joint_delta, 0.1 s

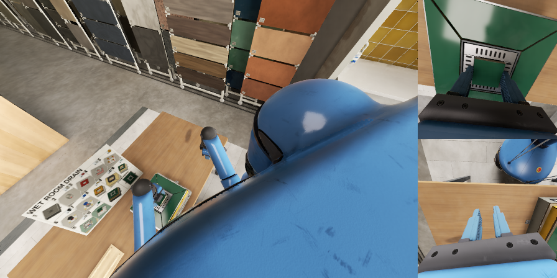R joints 15 -8 117 0 -109 -49, 370 -294 175, 0 0 -100, -56 83 0, 26. L joints -27 -4 105 0 -100 -130, 372 67 125, 0 0 -100, 38 -92 0, 57. Torso joints 845. Base. Camera 83 -46 942, 41 -36 -84, -66 -75 0

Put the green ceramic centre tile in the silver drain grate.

L506500500505499495490
